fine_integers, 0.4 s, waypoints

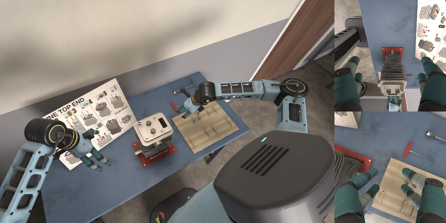R 484 -176 173, 32 13 -94, 39 -92 0, 44, tips 19 -31 131, 19 30 131, -19 30 131, -19 -30 131. L 418 257 302, 0 -31 -95, 100 1 0, 112, tips 19 66 131, 19 -66 131, -19 -66 131, -19 66 131. Base. Camera 117 174 923, 45 -30 -84, -48 -88 6
48434,-17644,17329,-29668,-6016,-5275,4447,1862,-3062,13131,1857,3004,13111,-1857,2992,13090,-1857,-3013,13129,41764,25724,30202,20423,20625,-3273,11170,1900,6592,13092,1857,-6607,13114,-1857,-6638,13087,-1857,6645,13101,0,0,0

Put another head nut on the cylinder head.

48226,-25887,6155,-28870,-8203,-5164,4488,1863,-3082,13134,1857,3033,13114,-1857,3022,13093,-1857,-3049,13132,41769,25673,30236,20429,20632,-3262,11170,1893,6566,13127,1857,-6550,13109,-1857,-6567,13108,-1857,6567,13099,-13,0,0
